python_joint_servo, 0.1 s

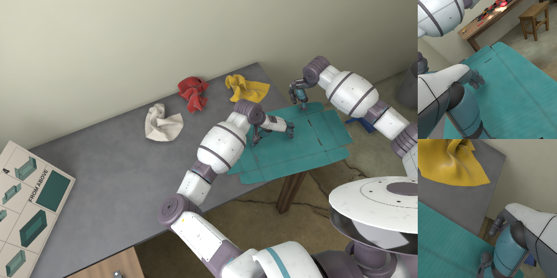R joints 83 35 -52 73 52 -84 28, 839 -270 735, -43 1 -90, 90 -2 -43, 24, tips 24 27 133, 25 89 135, 8 55 93. L joints 79 23 -58 92 76 -73 -39, 691 -74 770, -1 1 -100, 2 100 1, 119, tips 21 24 146, 30 -140 147, 6 -139 149. Torso joints 402. Base. Camera 47 354 2007, 51 -12 -85, -29 -96 -4
right.servo_j([1.447, 0.607, -0.904, 1.269, 0.906, -1.458, 0.490])
right.gripper.move(0.024)
right.move_thumb(0.024, 0.027, 0.133)
right.move_index(0.025, 0.089, 0.135)
right.move_middle(0.008, 0.055, 0.093)
left.servo_j([1.382, 0.409, -1.008, 1.602, 1.318, -1.271, -0.678])
left.gripper.move(0.119)
left.move_thumb(0.021, 0.024, 0.146)
left.move_index(0.030, -0.140, 0.147)
left.move_middle(0.006, -0.139, 0.149)
torso.move(0.402)
base.move(0.000, 0.000, 0.000)

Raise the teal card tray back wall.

right.servo_j([1.441, 0.605, -0.905, 1.264, 0.901, -1.447, 0.488])
left.servo_j([1.379, 0.398, -1.014, 1.595, 1.307, -1.264, -0.676])
left.move_thumb(0.021, 0.021, 0.147)
left.move_index(0.030, -0.137, 0.148)
left.move_middle(0.006, -0.138, 0.151)
